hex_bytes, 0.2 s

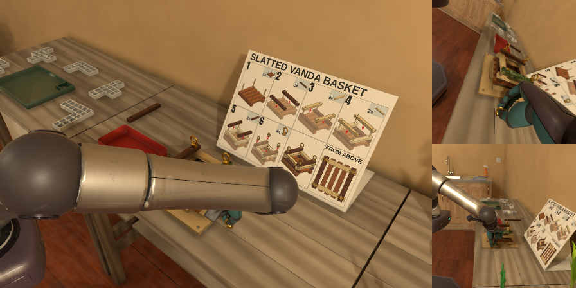R 27 619 523, -3 100 6, -43 -6 90, 0, tips 15 43 123, 23 54 124, 6 55 124, -10 43 56, -22 41 51. Base. Camera 672, 0 61 79, 100 1 0

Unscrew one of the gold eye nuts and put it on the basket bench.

8087F88DB800800800FFF7FF7CF81880B81180A80181A80E8027FC80F800800800800800800
